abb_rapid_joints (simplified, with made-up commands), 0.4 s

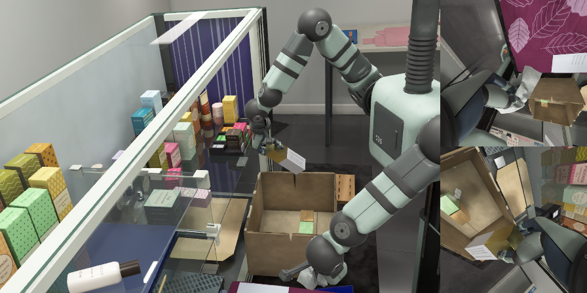R joints 147 -5 4 117 29 -42 6, 364 -273 388, -74 -14 -66, 63 -51 -59, 35, tips 15 13 105, 19 60 106, 3 61 105, -10 50 102. L joints 138 38 3 104 4 -60 94, 416 225 360, 4 -93 -37, 55 -28 78, 0, tips 8 -38 103, 18 -39 105, 3 -45 108, -10 -38 102. Torso joints 824. Base. Camera 702 966 1093, -11 -88 -46, -98 19 -11
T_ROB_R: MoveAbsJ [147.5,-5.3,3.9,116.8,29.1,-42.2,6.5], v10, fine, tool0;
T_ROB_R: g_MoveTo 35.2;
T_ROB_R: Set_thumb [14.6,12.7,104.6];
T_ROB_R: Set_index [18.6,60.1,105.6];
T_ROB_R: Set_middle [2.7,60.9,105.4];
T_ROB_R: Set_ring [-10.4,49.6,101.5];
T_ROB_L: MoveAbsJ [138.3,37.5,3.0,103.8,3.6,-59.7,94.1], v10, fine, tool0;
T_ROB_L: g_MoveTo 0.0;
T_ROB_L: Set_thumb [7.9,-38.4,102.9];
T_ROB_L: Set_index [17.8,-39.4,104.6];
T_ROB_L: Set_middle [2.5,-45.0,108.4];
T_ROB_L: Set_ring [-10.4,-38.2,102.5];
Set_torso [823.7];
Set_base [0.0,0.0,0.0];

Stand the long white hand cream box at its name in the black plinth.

T_ROB_R: MoveAbsJ [147.0,-9.3,1.6,111.4,42.1,-50.7,33.3], v150, fine, tool0;
T_ROB_R: g_MoveTo 20.7;
T_ROB_R: Set_thumb [15.8,47.9,93.6];
T_ROB_R: Set_index [17.3,39.6,98.8];
T_ROB_R: Set_middle [3.2,48.9,101.5];
T_ROB_R: Set_ring [-10.1,48.6,101.2];
T_ROB_L: MoveAbsJ [138.3,37.5,3.1,103.7,3.5,-59.7,93.9], v10, fine, tool0;
T_ROB_L: Set_thumb [16.0,-64.2,88.7];
T_ROB_L: Set_index [15.3,-23.6,96.3];
T_ROB_L: Set_middle [4.5,-29.1,99.5];
T_ROB_L: Set_ring [-10.4,-38.4,102.4];
Set_base [0.0,0.1,0.0];
